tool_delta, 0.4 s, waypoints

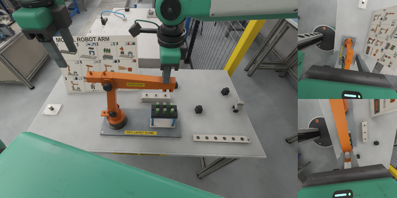R 54 312 333, 0 100 0, 3 0 100, 18. L -219 222 322, 0 100 0, 4 0 100, 58. Base. Head 17 52. Camera 623, 0 79 61, 100 0 0

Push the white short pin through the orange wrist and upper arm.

R501500503500500500482 L500500500 E499500
